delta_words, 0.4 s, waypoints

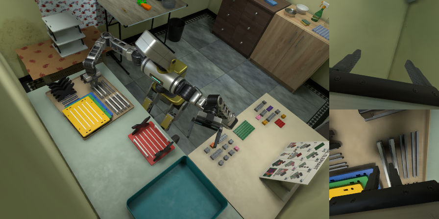R -370 1191 1023, 0 100 0, 71 0 70, 24. L 260 786 412, -34 17 -92, 94 0 -35, 110. Base. Camera 1268, 10 81 58, 99 -12 0

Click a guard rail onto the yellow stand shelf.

R right 12 down 41 near 13 tipaway 0 L right 0 B500500500
